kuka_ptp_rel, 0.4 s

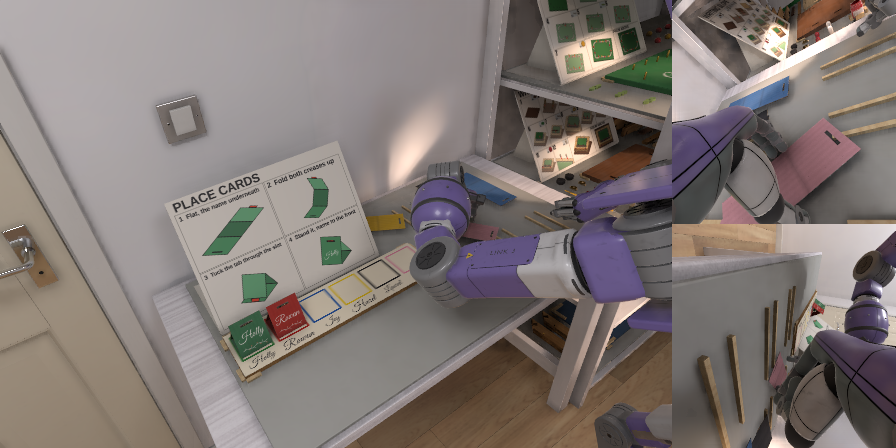R joints 24 80 -36 132 4 -7 -20, 421 -191 871, 86 6 -50, -9 99 -4, 0, tips 22 44 81, 17 48 125, 6 44 74, -10 40 66. L joints 82 21 -61 81 67 -61 -20, 557 -21 833, 0 0 -100, -39 92 0, 71, tips 15 -4 124, 21 -90 126, 4 -90 125, -12 -90 121. Torso joints 412. Base. Camera -77 703 1531, 71 -40 -58, -54 -84 -9

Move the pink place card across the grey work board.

L: PTP_REL {A1 -0.97, A2 -0.20, A3 0.11, A4 2.49, A5 -6.98, A6 1.25, A7 11.01}
L: GRIP(60.8)
L: SET_thumb({thumb_x 0.1, thumb_y -3.1, thumb_z 0.0})
L: SET_index({index_x 0.0, index_y 1.5, index_z 0.0})
L: SET_middle({middle_x 0.0, middle_y 0.6, middle_z 0.0})
L: SET_ring({ring_x 0.0, ring_y 2.5, ring_z 0.0})
